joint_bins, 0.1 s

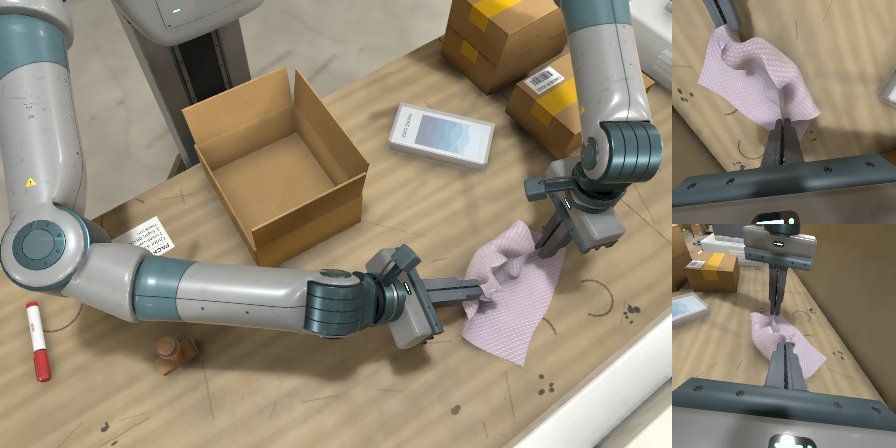R joints 73 24 -83 76 110 -35 -42, 760 70 78, 23 82 -53, 96 -28 0, 2. L joints 95 24 -111 60 -77 76 -76, 771 231 51, 0 0 -100, -94 34 0, 3. Torso joints 664. Camera 885 -258 809, -40 27 -88, 57 82 -1

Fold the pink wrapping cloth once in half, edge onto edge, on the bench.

129 127 130 126 131 122 123 0 132 132 128 135 128 129 139 11 128
